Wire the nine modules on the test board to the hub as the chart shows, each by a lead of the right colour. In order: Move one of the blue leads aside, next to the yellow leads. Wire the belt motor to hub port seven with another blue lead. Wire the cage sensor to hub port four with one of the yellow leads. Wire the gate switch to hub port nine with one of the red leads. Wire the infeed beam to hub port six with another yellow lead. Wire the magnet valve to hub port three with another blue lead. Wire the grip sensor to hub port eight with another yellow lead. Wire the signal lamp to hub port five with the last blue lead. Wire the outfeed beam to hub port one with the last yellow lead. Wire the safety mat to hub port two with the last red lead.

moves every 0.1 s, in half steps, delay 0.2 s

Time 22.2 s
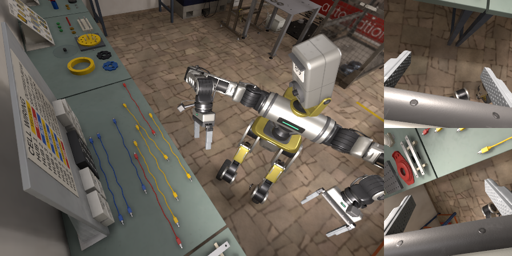C554 R524662348505584446471553580110e514653442 L625680285454586477455500589110e722639304

R546502491527504522500e513426441
R533498497526508526500e519424450
R522494503522514528500e527426457
R513490508518516529500e533430467
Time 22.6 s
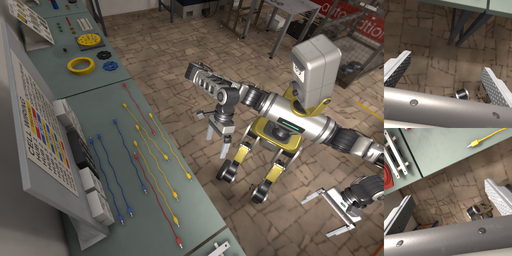C554 R536662344490593465467531589110e514638428 L625680285454586477455500589110e722639304

R504488513516516531500e536434475
R498484516514518530500e537440481
R496484516510518528500e537446485
R494484515509516524500e534454489
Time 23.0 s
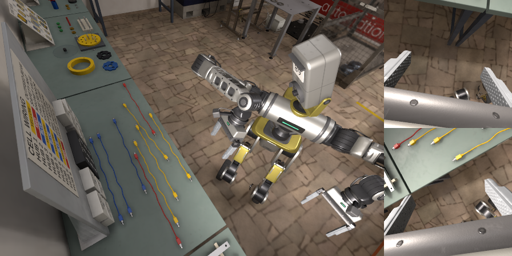C554 R538660347466592480474511596110e521622420 L625680285454586477455500589110e722639304

R492484515507514521500e531462493
R492484513503512519500e527470496
R495488509502510514500e521478497
R497492506501506508500e512486498
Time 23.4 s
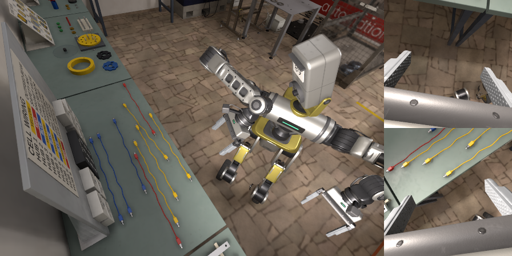C554 R536656350448585491485502599110e529612418 L625680285454586477455500589110e722639304

R498496502e506494499
hold
R500500500500500500500
hold
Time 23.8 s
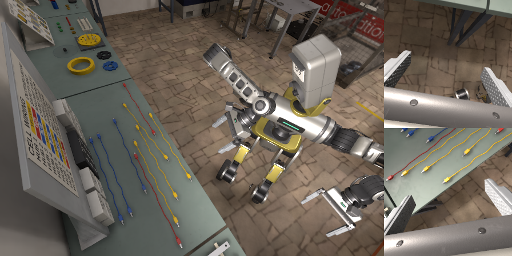C554 R536655351443582493488500599110e532609418 L625680285454586477455500589110e722639304

hold
R500498500 L500496500
R500488500e500488498 L500488500e502494500
R500474500e500472498 L500474500e502478498
R500460500e500460498 L500462500e502462500
R500452500e502456500 L500452500e500456502
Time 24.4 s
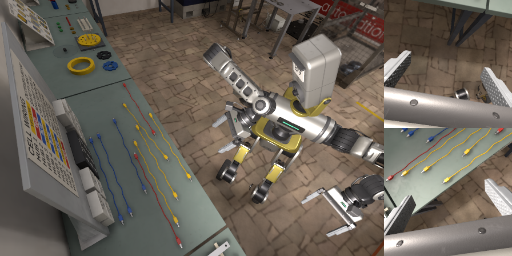C554 R536654351443582493488500599110e532608418 L625679285454586477455500589110e722638304

R500448500e502456500 L500448500e500456502
R500452500e502458500 L500450500e500456500
R500458500e500460498 L500456500e500458500
R500460500e500460498 L500460500e502460500
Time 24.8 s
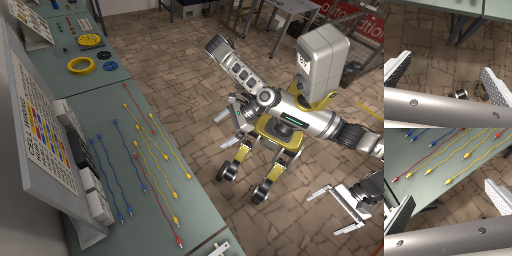C554 R536643351443582493488500599110e532599418 L625669285454586477455500589110e722629304

R500462500e500460498 L500462500e502460500
R500464502e500460500 L500464500e502462500
R500462502e500460500 L500462500e502462500
R500460500e500460498 L500460500e502460500
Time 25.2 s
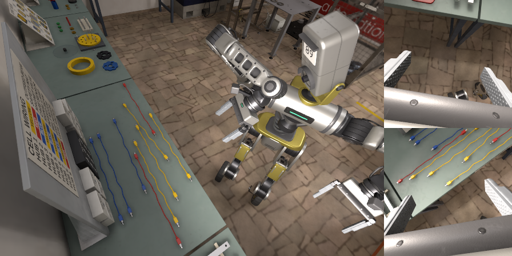C554 R536634351443582493488500599110e532590418 L625659285454586477455500589110e722620304

R500460500e500460498 L500460500e502460500
R500466500e498460498 L500466500e502462500
R500478500e498468498 L500478500e502470500
hold
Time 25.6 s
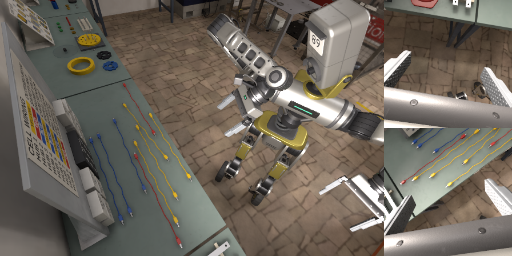C554 R536626351443582493488500599110e532581418 L625651285454586477455500589110e722611304

hold
hold
hold
hold
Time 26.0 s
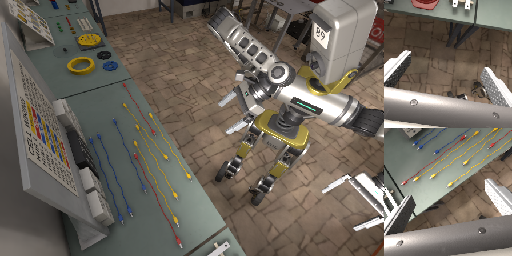C554 R536623351443582493488500599110e532577418 L626648285454586477455500589110e722608304

B500500499
B500500495
B500500487
B500500479
L498500500 B500500471
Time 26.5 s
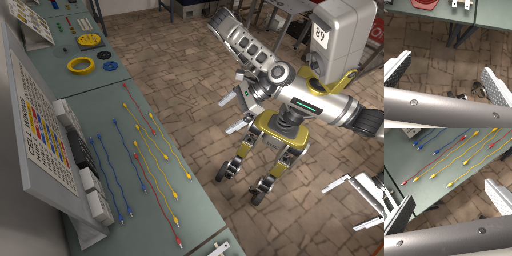C554 R535623352443582493489500599110e532577418 L625648285454586477456500590110e722608303

R498500502 B500500463
B500500456
R500500502500502500500 L498500502 B500500449
B500500443
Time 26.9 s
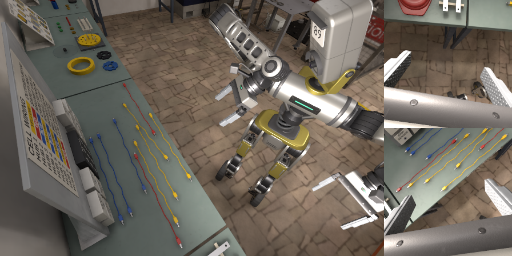C554 R532623360443582498497500600110e534577428 L615648286452586481463500593110e713608296

B500500437
B500500432
B500500428
R500500502 B500500424
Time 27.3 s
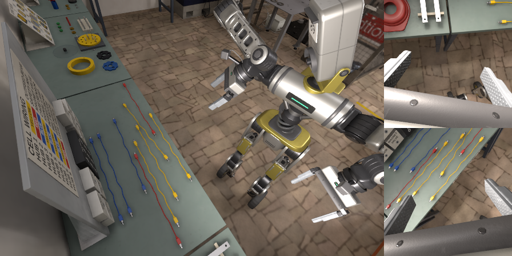C554 R526623379443582508515500599110e540577445 L596648292450586490480500598110e694607285

B500500421
L500498500500502502500 B500500419
B500500418
L500500500500500500500 B500500418
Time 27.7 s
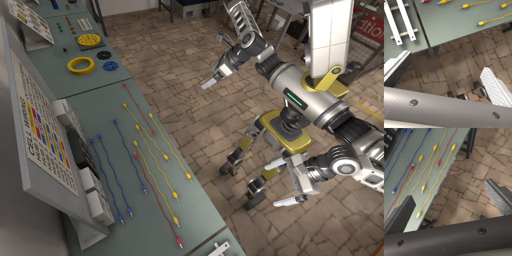C554 R525623405447582521537500593110e553577466 L572648305449586501503500600110e666607275

B500500418
B500500419
B500500421
B500500423
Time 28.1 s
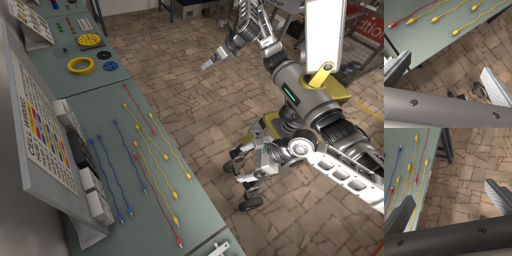C554 R529623434454582534559500581110e572577485 L550648324451586514528500596110e635607272

B500500427
B500500431
B500500436
B500500442
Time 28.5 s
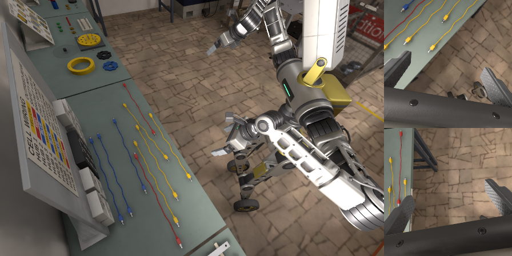C554 R540623458463582543576500565110e593577499 L535648346455586525549500587110e605607277

B500500448
R498500498 B500500455
B500500462
L500500498 B500500469
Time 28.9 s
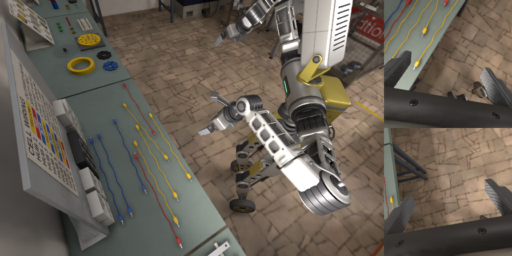C554 R552623475471582549587500550110e612577505 L527648366461586533564500577110e583607285

B500500477
B500500485
R498500498 L500500498
B504500499
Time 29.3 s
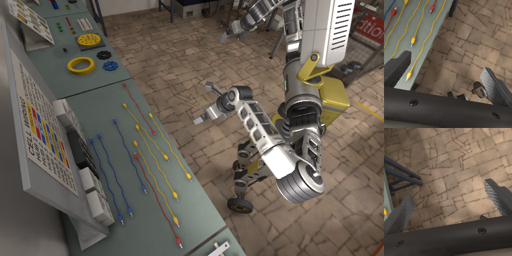C554 R559623483476582552591500541110e622577507 L524648377464586537571500570110e572608290

L500500498 B511500500
R498500502 B520500500
B530500500
B538500500
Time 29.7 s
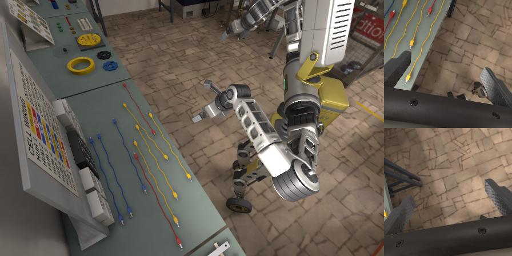C554 R559623483476582552592501540110e621577508 L523648378464586537572500569110e569608291

B546500500
B552500500
B558500500
B563500500
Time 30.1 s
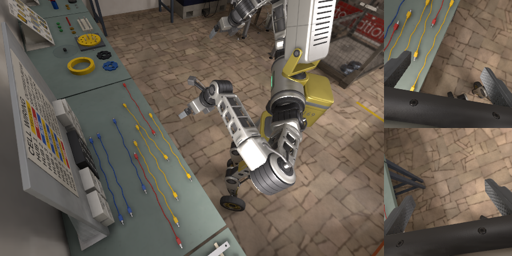C554 R543623488476582552591500540110e606577512 L507648382464586537572500569110e554608296

B566500500
B568500500
B569500500
B569500500
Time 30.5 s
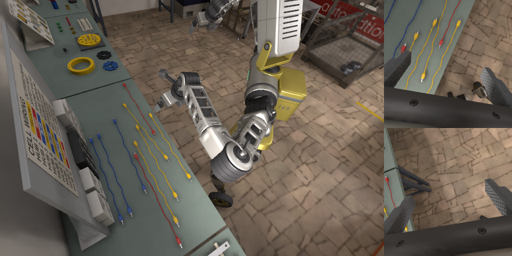C554 R517623495477582552591500540110e580577519 L481648390464586537572500569110e529608303

B567500500
B564500501
B560500501
B555500500
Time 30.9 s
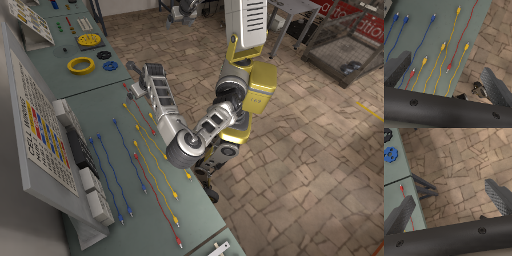C554 R488623504477582552592500540110e551577528 L452648398465586537572500569110e500608311

B549500500
B541500500
B533500500
B525500500
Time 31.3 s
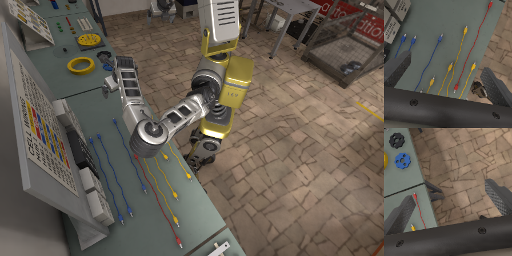C554 R465623510477582552591500540110e527577534 L429648405465586537572500569110e476608318

B516500500
hold
B501500505
B500500514
